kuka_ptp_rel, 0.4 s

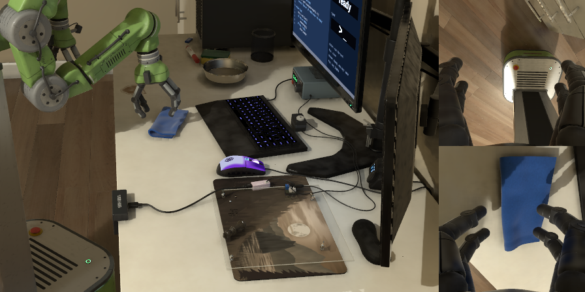R joints 18 -35 33 120 114 147 162, 307 -301 785, 7 -14 -99, 45 -88 15, 66, tips 18 -41 146, 18 41 147, -18 39 146, -18 -42 147. L joints -7 -31 47 96 121 146 -142, 369 162 759, 0 0 -100, 0 -100 0, 126, tips 18 74 147, 18 -74 147, -18 -74 147, -18 74 147. Torso joints 640. Camera -916 -1382 1605, 71 50 -50, 59 -81 2

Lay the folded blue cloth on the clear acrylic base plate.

R: PTP_REL {A1 -0.06, A2 0.64, A3 -3.31, A4 1.18, A5 2.53, A6 -3.15, A7 2.95}
R: GRIP(39.0)
R: SET_thumb({thumb_x 0.0, thumb_y 12.5, thumb_z 0.1})
R: SET_index({index_x 0.0, index_y -10.8, index_z 0.0})
R: SET_middle({middle_x 0.0, middle_y -9.6, middle_z 0.1})
R: SET_ring({ring_x 0.0, ring_y 10.8, ring_z 0.0})
